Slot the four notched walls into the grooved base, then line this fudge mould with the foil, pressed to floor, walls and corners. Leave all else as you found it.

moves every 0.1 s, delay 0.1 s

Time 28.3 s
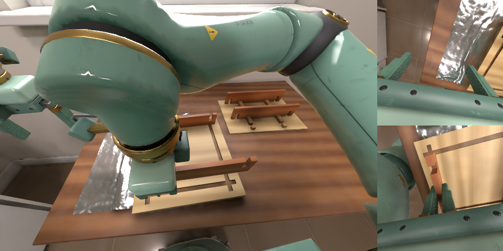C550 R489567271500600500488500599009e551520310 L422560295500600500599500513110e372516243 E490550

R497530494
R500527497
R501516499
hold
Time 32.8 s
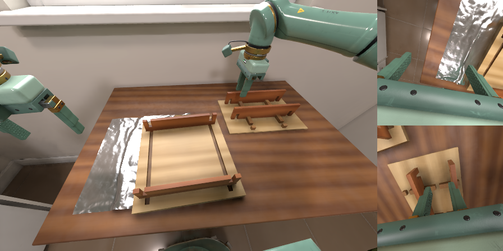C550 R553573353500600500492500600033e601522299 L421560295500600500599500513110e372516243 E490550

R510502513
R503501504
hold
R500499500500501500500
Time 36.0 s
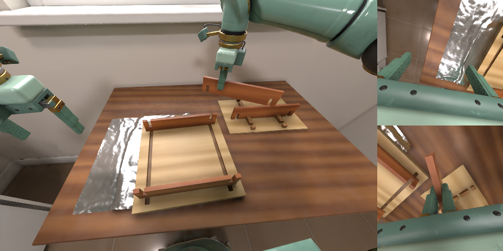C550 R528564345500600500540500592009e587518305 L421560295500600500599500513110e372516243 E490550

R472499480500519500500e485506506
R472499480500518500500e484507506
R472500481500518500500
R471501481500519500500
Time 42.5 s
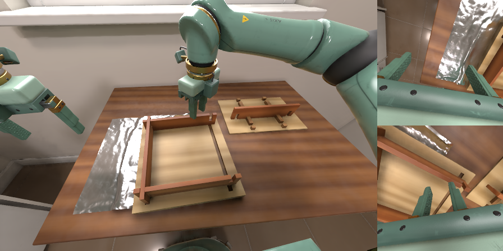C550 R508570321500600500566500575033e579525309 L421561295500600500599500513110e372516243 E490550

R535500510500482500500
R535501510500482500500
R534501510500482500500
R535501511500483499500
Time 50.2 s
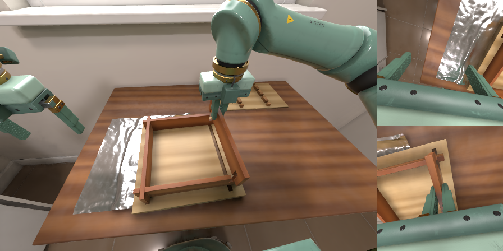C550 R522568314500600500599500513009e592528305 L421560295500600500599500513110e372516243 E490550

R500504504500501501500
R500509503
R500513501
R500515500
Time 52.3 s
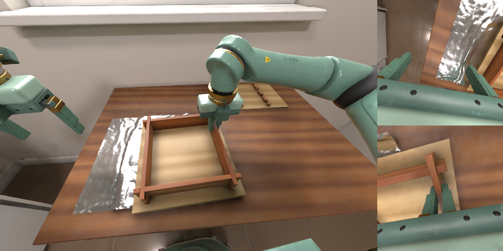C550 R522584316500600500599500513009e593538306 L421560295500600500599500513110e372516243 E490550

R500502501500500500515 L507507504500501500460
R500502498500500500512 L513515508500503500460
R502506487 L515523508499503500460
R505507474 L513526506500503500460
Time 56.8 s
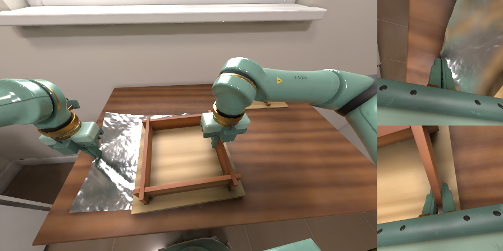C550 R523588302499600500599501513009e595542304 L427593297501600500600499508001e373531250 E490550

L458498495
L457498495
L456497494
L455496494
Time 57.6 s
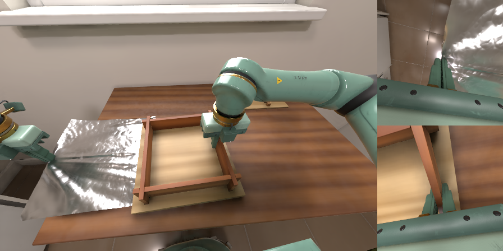C550 R523588302500600500599500513009e595542304 L392591293501600500600499508001e364535227 E490550

L460497494
L466498494
L481499496
hold
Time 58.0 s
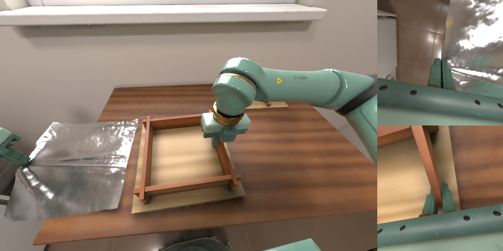C550 R523588302500600500599500513009e595542304 L377590291501600500600499508001e364536220 E490550

hold
hold
L500499500
hold
R501500500500500500518
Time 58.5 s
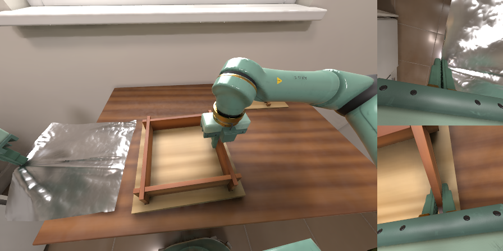C550 R523588302500600500599500513009e595542304 L376590291500600500600500508001e364536219 E490550

hold
L501499499
hold
R500496499
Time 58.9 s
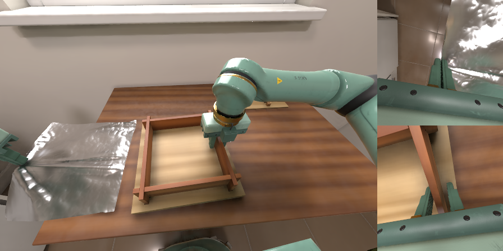C550 R524588303500600500599500513027e595542304 L376590291500600500600500508001e364536219 E490550

R500483499
R500469499
R497459499
R490458498
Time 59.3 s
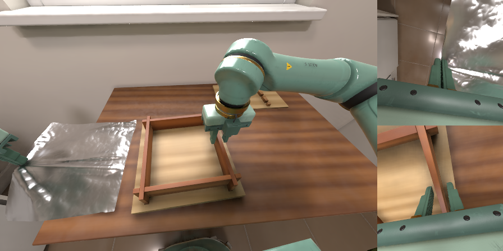C550 R523579302500600500599500513027e595538304 L376590291500600500600500508001e364536219 E490550

R473473497
R456490497
R448499496500501500500
R447500495
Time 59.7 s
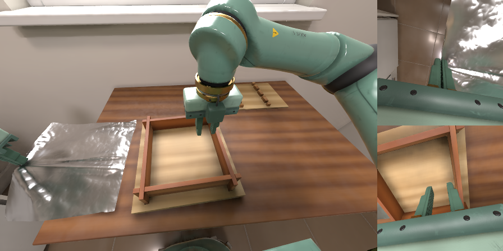C550 R510569302500600500599500513027e583530309 L376590291500600500600500508001e364536219 E490550

R449500495500501500500
R450501496
R450503496500501501500
R450503495e453505496
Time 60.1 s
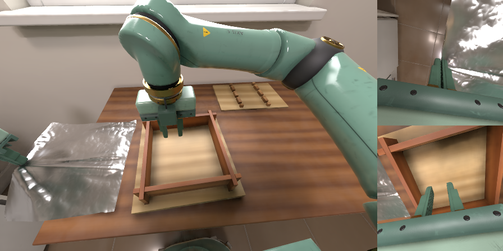C550 R488570300501600500599499511027e560529312 L376590291500600500600500508001e364536219 E490550

R450503494
R449503495501501501500
R451502496
R454502496
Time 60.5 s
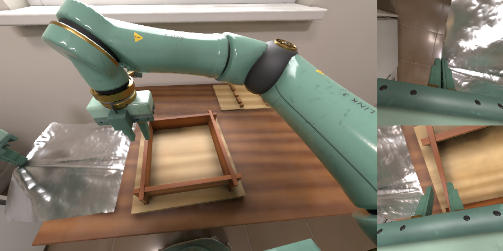C550 R466571298501600500600499510027e539529308 L376590291500600500600500508001e364536219 E490550

R462503497
R473503497
R486502499
hold
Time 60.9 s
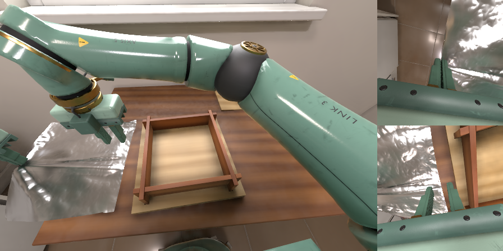C550 R451572297501600500600499510027e523528302 L376590291500600500600500508001e364536219 E490550

R500500500500501501500
hold
hold
R500513500
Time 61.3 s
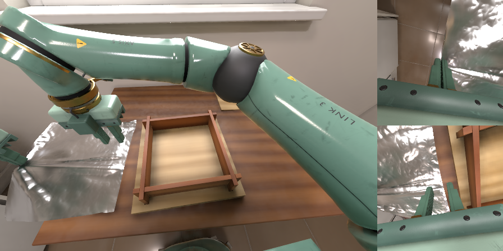C550 R451572297500600500600500509027e522528301 L376590291500600500600500508001e364536219 E490550

R500527500
R501535500
R501535500
R501529499
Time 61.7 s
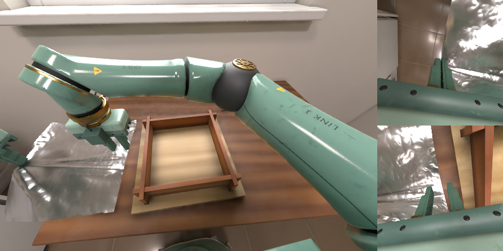C550 R451582297500600500600500509027e523534302 L376590291500600500600500508001e364536219 E490550

R500521499e500517499
R500516500e500514499
R499512500
R497507500
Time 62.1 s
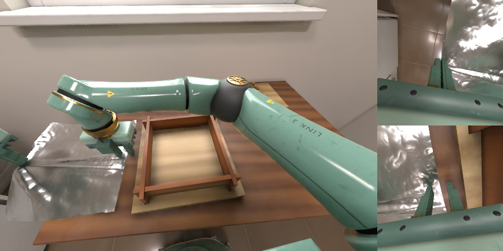C550 R451593297500600500600500509027e523542302 L376590291500600500600500508001e364536220 E490550

R495503499501500500487
R494503499
R495504500500500499485
R496504500
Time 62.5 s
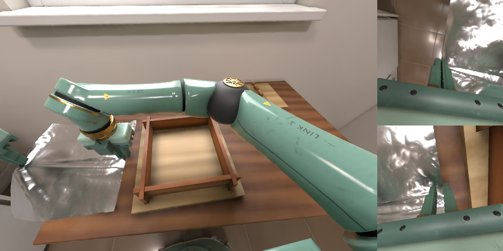C550 R449594297500600500600500509003e521543301 L376590291500600500600500508001e364536220 E490550

R496504500
hold
R499503500
hold
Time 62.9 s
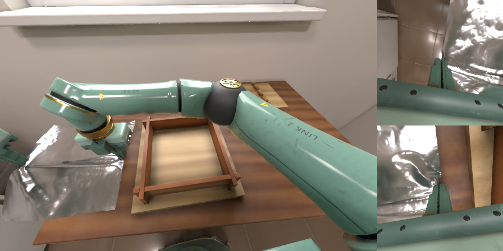C550 R447594297500600500600500509001e520542300 L376590291500600500600500508001e364536220 E490550

hold
hold
R500501500 L499497500
R499487499 L499485500
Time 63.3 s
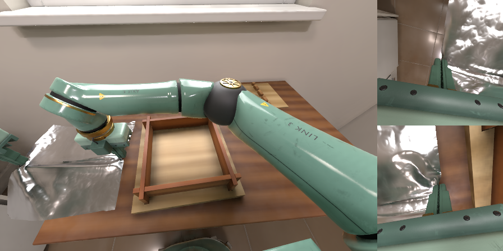C550 R447594297500600500600500509001e520542300 L376590291500600500600500508001e364536220 E490550

R498471499 L500472500
R497459499 L501464500
R497456500 L501461501
R497455500 L501460500
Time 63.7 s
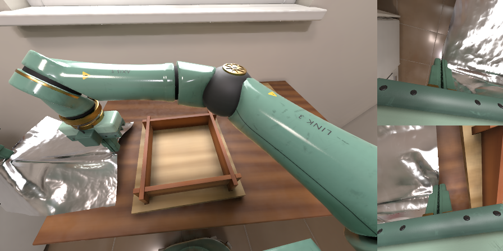C550 R446581297500600500600500509001e519535300 L376578291500600500600500508001e364534220 E490550

R500454499 L504460499
R511456500 L515461499
R525461501 L527463500
R540470502e535487517 L541471501e504479514
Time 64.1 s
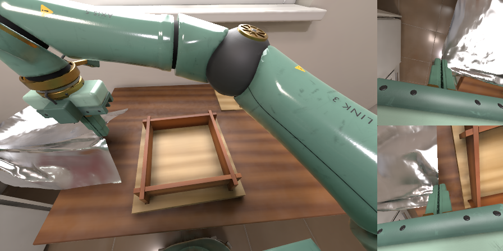C550 R449562297500600500600500509001e519522298 L380561291500600501600500508001e365530223 E490550

R550479501 L551482501
R555490502500499500500 L555492501
R556497501 L556499500500499500500
R556501501499499499500 L557500500
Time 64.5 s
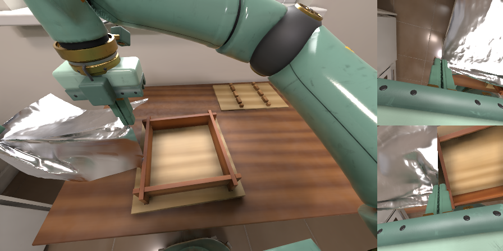C550 R470554298499600501600501510001e537518306 L401554291499600501600501508001e367522230 E490550

R555502501 L558499500500499499500
R556502502499499499500 L558499500
R557500502e553506502 L557500500500499499500
R557499502500499499500e553507498 L558500501500498499500
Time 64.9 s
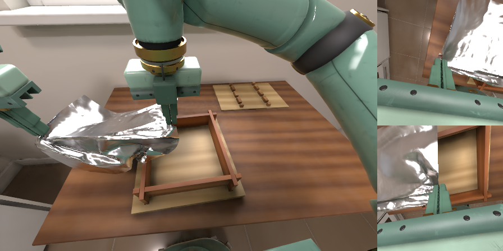C550 R494554299499600500599501511001e560520310 L426554291499600500600501510001e372514242 E490550

R556500502e554504493 L558500501
R556501502e556503488 L557501501
R555504503499499499500 L554504501500499499500
R548517504 L546517501
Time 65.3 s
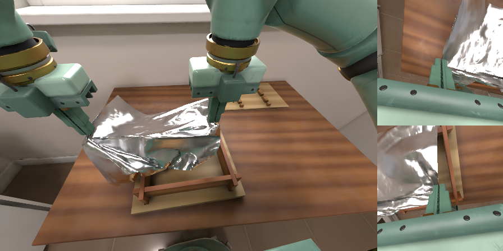C550 R518554299499600501599501512001e584522307 L450554291498600500599501512001e384506257 E490550

R537530504 L536530502
R522534503 L521534502500500498500
R511531501 L509532501
R505526499 L502527499
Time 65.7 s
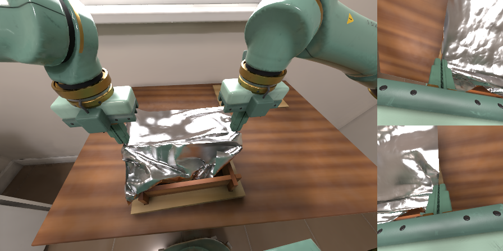C550 R532566301500600500599500513001e601529300 L463566292499600500599501513001e394508269 E490550

R503521499 L499522497
R501512499 L499513498
hold
hold
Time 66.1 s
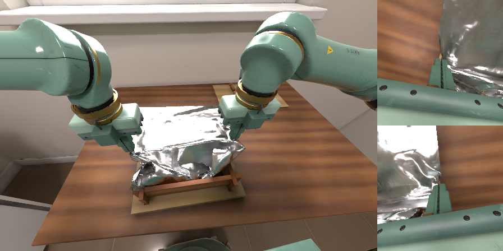C550 R533574301500600500599500513001e603535300 L463574292500600500599500513001e393514271 E490550

hold
hold
hold
hold
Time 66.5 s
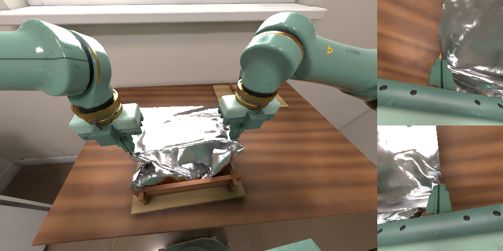C550 R533574301500600500599500513001e603535300 L463574292500600500599500513001e393514271 E490550

hold
hold
hold
hold
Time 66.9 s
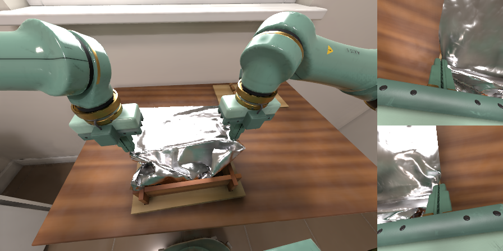C550 R533574301500600500599500513001e603535300 L463574292500600500599500513001e393514271 E490550

R500494500 L500494500
R500488501 L500488501e502495499
R500486502 L501486502e502494499
R499486503 L501486503e503493499
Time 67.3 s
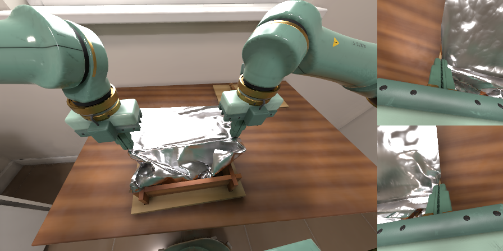C550 R533571301500600500599500513001e603533300 L463570292500600500599500513001e393512270 E490550

R498485504 L501484505e503492499
R497483504 L501482506
R498482507 L500482508
R498482509 L500481509
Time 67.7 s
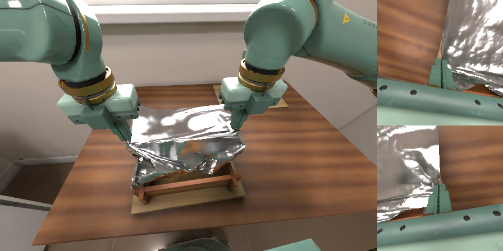C550 R532564303500600500599500513001e602529300 L463563295500600500599500513001e395509270 E490550

R498483508 L500482509
R498483508 L500482509
R498482508 L500482508
R498483507 L500483507
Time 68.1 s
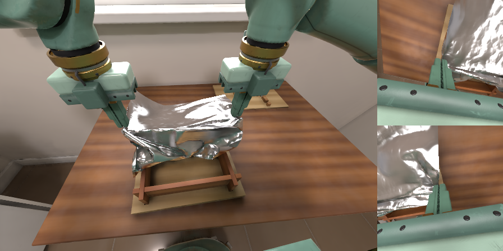C550 R531557307500600500599500513001e600524300 L463557298500600500599500513001e397505269 E490550

R499489504 L500489505
R500496501
hold
hold
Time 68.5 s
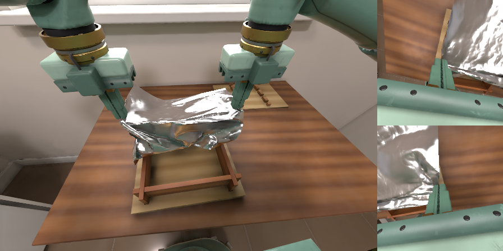C550 R530553309500600500599500513001e599520300 L463552301500600500599500513001e398502269 E490550

hold
hold
hold
hold
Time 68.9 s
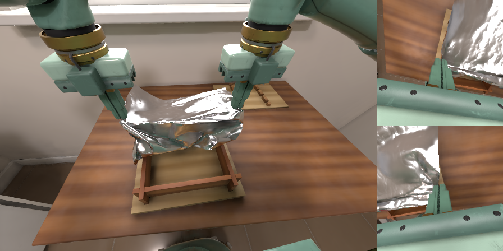C550 R530553309500600500599500513001e599520300 L463552301500600500599500513001e398502269 E490550

hold
hold
hold
hold
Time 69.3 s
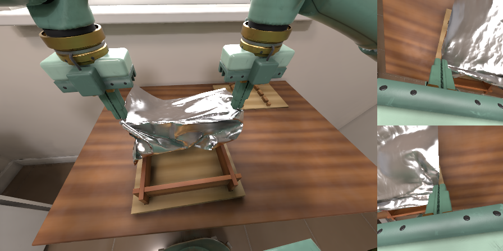C550 R530553309500600500599500513001e599520300 L463552301500600500599500513001e398503269 E490550

hold
hold
R500498500 L500498500
R499490504 L499491504
R499482508 L498483508
